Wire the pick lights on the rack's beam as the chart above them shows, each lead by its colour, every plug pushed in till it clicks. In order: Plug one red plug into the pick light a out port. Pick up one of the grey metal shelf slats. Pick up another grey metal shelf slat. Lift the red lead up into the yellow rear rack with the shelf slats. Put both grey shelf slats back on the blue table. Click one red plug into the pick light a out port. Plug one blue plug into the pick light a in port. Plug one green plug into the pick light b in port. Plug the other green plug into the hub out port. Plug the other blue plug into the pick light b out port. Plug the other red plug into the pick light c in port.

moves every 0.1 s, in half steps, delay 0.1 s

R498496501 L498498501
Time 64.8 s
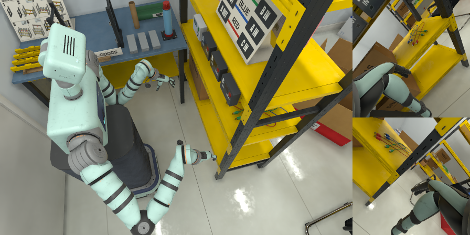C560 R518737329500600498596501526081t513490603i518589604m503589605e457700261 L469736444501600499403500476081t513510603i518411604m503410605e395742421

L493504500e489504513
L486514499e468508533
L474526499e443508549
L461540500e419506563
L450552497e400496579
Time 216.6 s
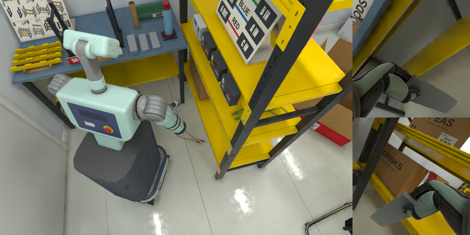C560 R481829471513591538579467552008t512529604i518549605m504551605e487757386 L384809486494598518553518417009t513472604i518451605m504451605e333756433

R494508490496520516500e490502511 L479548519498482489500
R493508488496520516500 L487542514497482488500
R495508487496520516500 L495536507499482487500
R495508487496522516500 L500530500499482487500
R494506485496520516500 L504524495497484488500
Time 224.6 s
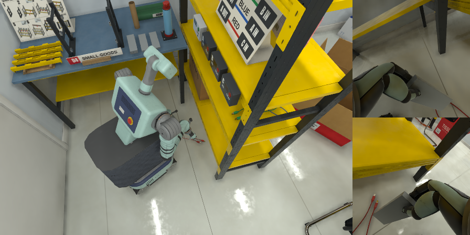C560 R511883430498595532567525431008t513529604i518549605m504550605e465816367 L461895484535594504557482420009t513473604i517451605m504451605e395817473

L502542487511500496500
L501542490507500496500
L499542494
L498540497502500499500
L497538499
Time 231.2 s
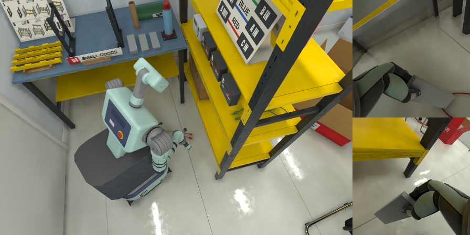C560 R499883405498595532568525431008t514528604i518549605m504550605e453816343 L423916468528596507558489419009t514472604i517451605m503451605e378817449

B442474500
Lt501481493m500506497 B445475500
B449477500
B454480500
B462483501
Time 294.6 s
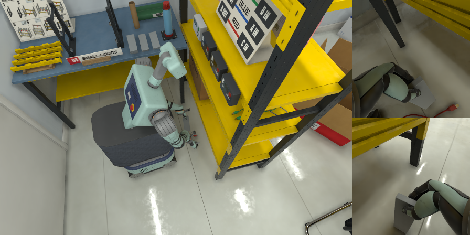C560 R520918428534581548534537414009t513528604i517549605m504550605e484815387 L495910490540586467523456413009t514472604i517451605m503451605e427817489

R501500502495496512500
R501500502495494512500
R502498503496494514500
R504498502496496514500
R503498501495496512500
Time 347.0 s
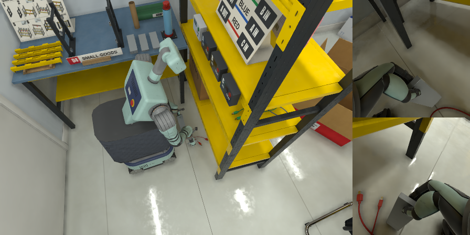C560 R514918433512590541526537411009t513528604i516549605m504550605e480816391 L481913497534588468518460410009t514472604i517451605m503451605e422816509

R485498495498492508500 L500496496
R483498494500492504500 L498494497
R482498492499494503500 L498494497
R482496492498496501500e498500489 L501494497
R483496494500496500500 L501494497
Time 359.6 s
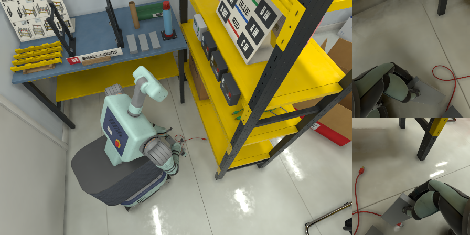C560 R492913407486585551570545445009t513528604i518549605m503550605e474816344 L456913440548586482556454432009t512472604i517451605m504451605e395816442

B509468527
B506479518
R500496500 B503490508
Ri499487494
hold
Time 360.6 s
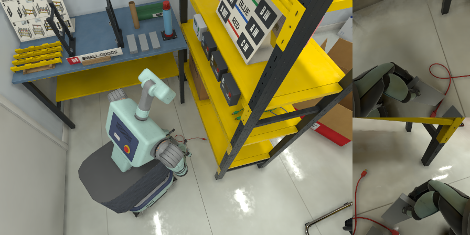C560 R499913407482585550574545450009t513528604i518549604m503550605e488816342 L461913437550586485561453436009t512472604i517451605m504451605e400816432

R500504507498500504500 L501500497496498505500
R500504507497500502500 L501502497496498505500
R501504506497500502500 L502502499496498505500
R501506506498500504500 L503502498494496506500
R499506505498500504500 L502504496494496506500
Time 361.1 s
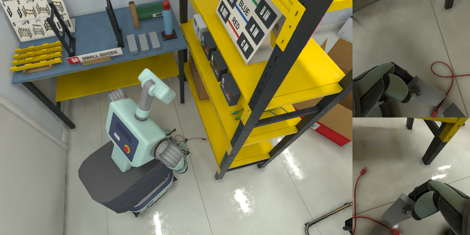C560 R499916408480585548573546449009t513528604i518549604m503550605e488815346 L461915436546587483565454439009t513472604i517451605m504451605e404816432

R498506504498500504500 L503506498496498505500
R498506504 L503506498
R498504504 L503506498498500501500
R498502504 L503506498
R494500506501500502500 L505502497
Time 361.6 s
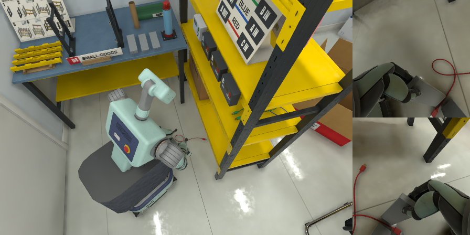C560 R498918410478586547572547449009t513528604i518549604m503550605e488815351 L462917435543588481567454442009t513472604i517451605m504451605e409816431

R491498505t503519493 L508498493
R491496505502498503500 L509496492498500497500
R491494505502498503500 L509496492
R491494505504498502500 L509494492496500498500
R490494506504498502500 L509492492495500496500
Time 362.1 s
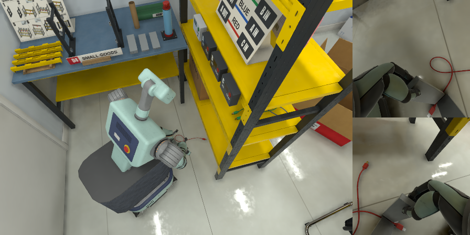C560 R496918412475584548571549450009t513528604i518548604m503550604e487815353 L465918434544587479567453442009t513472604i517451605m504451605e412815430

R491492505504500502500 L508492493497502495500
R491492505504500502500 L507494496
R493494504t504521492m501496499 L505494497498500497500
R495494503501498502500 L502494496
L501494497
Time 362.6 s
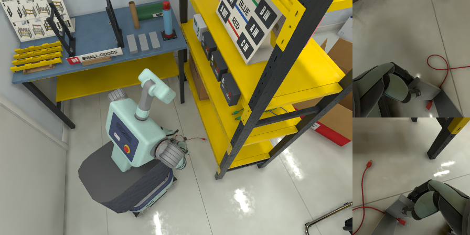C560 R494918413473583549571552452009t513527604i518548604m504550604e486815352 L467917432547585477565449443009t513473604i517451605m504451605e412815430

hold
hold
hold
R499496498
R498496497 L500496500
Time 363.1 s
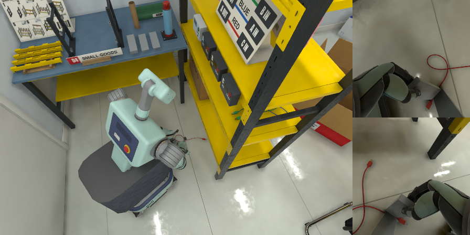C560 R494917413473583549571552452009t513527604i519548604m504550604e486815352 L467917432547585477565449443009t513473604i517451605m504451605e412815430

R498496497 L500498500
R498496497
R497498495 L500498500
R497498495501500502500 L501500502
hold
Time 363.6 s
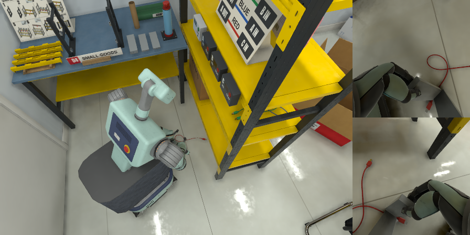C560 R493917412473583549571552452009t513527605i519548604m504550604e486815351 L467917432547585477565449443009t514473604i517451605m504451605e412815430

Le506500490
R497496499
hold
Rt505521492i498489496
hold
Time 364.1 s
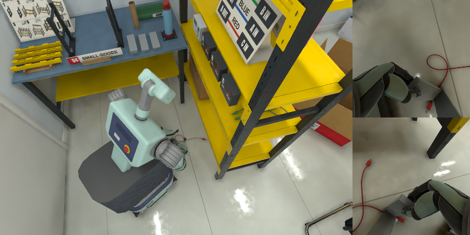C560 R493917412473582550571552452009t513527605i518548604m504550604e486815351 L467917432547585477565449443009t514473604i517451605m504452605e413815428

hold
B493504495
B482511487
B470518479
R497496499 B461524472
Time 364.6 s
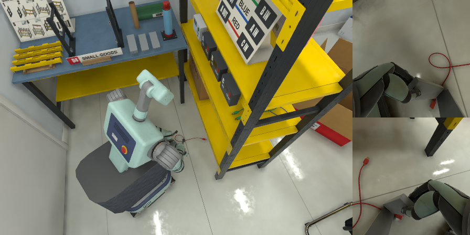C560 R489918408474582550569552450010t514527605i517549604m504550605e482815348 L463918429546585476563449442009t514473604i517451605m504451605e410815428

B455529467
B452531465
Rt501521491 B453530465
B457527468
B465521475
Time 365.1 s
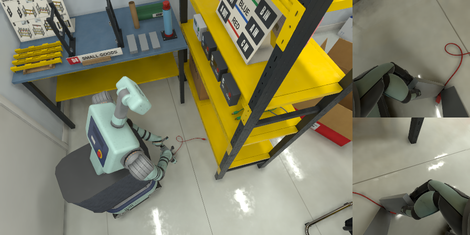C560 R466917393481582553563552442009t515528604i517549605m504549605e452815335 L443917417543585470555449434009t514473604i517451605m504451605e391815422

B476515483
B488508491
hold
Rt500520492
hold
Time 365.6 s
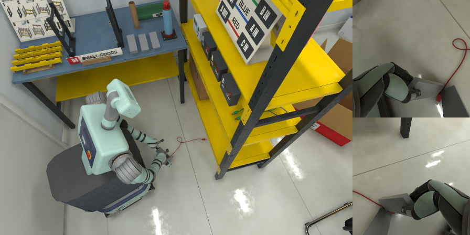C560 R457918389483582554560552439009t515528604i517549605m504549605e438815330 L436918414542585468552449432009t514473604i517451605m504452605e382815421

Lt500480493i500511496
hold
hold
L500496500
Lt501479492i499510496m499505498 B497500499
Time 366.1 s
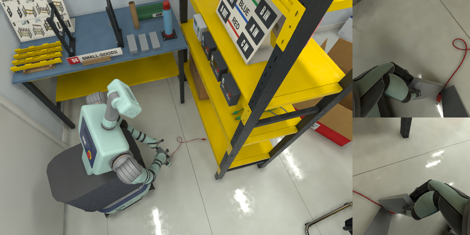C560 R457918389483582554560552439009t514528604i517549605m504550605e438815330 L436917414542585468552449432009t513473604i518452605m504452605e382815421

B487501496
B473503493
Lm500504499 B460505489
B450505486
B445506485
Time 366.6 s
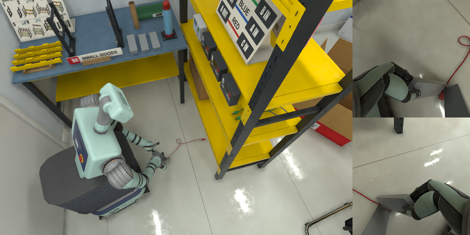C560 R445918380484582554558552438009t514528604i517549605m504550605e427815323 L425918406541585467550449430009t513473604i518451605m503451605e373815416

B445506485
R500496500 B449505486
Rt500520492 B458504489
B471503492
B486502496
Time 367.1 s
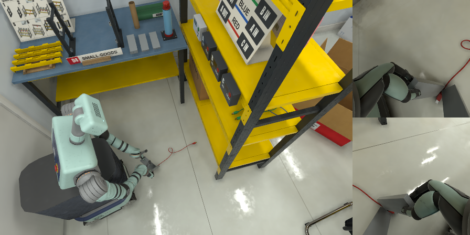C560 R422917365488582555555552435009t514528604i517549605m504550605e400815309 L403917392539585465547449428009t513473604i518451605m503451606e351815403

hold
hold
hold
hold
L500494500
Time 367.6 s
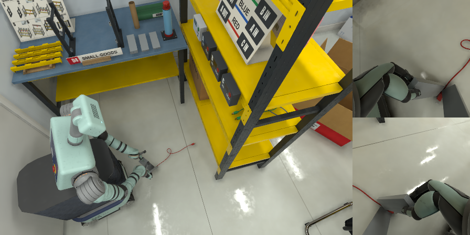C560 R421917364487582555555552434009t513528604i517549605m504550605e397815307 L401917391539585465547449428009t513473604i518451605m503451605e348815402

hold
R502496499 L498496501
R501494495 L496496505
R504492491 L494494510
R508492486 L492492514
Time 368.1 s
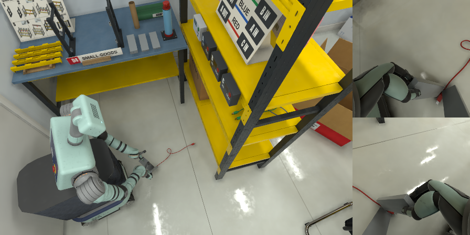C560 R421917363487582555555552435009t513528604i517549605m504550605e397815306 L401917392539585465546449428009t513473604i518451605m503451606e347815403

R511492482 L490492515t501480492m501506497
R508490479 L489490518
R508490479500500500500 L489490520
R507492480496502500500 L489490518504504502500
R504492479491502501500 L493492516507506505500
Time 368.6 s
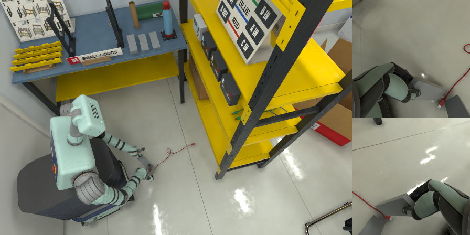C560 R424916358487583555554552434009t513528604i517550605m504550605e397816300 L399916397538585465546449427009t513472604i518451605m503451605e342816406

R502492480488502500500 L494492513507506505500
R502492480487504501500 L494490513506508506500
R501492481487504501500 L492490514507508508500
R500492479488502500500 L492492514508508507500
R501492481488502500500 L493492511508508507500
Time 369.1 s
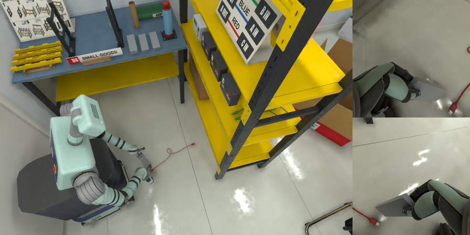C560 R424915352488589545552544427009t512528604i517550605m504551605e398815298 L396914401530590469544458421009t513472604i518451605m503451605e342816409

R501492481487504501500 L494492510508508507500
R500494484487504501500 L496492509508506507500
R499494487488502500500 L495492507508506507500
R498494489488502500500 L497492506508508507500
R499494491487504501500 L499492505507508505500
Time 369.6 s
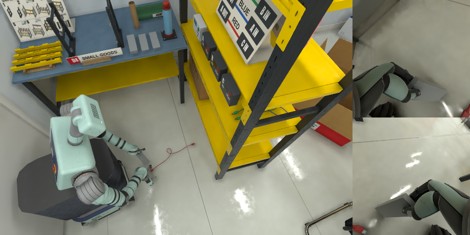C560 R424914347489593534550535421009t512528604i517550605m504551605e400815298 L395913404522594474540467415009t513472604i518451605m503451605e343816410

R499496494488504503500 L498494504506508506500
R501500497491502501500 L499500503504506507500
R505510504496502500500 L505512504
R506518503499502498500 L508518502
R504512502501502495500e489498529 L505510501501498497500
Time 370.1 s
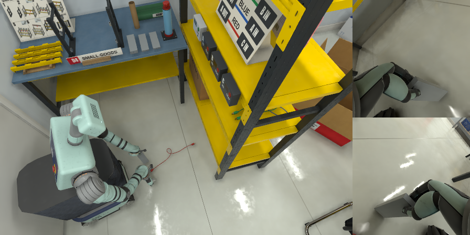C560 R425916346489596527547529417009t512529604i517550605m504551605e401815304 L395915405517596477537473411009t513472604i518451605m503450605e347815409

R501504502503504494500 L500502500503496494500
R498504501505504493500 L500502500504496491500
R499504498506504490500 L499502498506496490500
R499504498506504487500 L497502499505496488500
R497502499507502489500 L496502500505496488500
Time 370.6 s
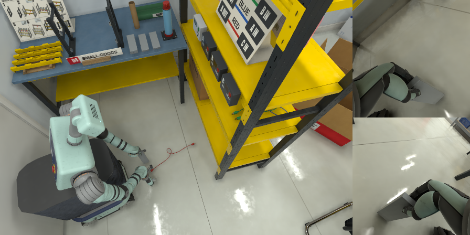C560 R426917347498595531547528416009t512529604i517549605m504551605e398815306 L396916406524595481538473412009t513472604i518451605m503451605e348815407

R496500498508502493500 L497500502503498489500
R500496496507502496500 L497496502499500491500
R499490491508500498500 L493488504496500493500
R500480488509498499500 L491480508495500491500e465502527
R501474486509498499500 L487474510496500493500
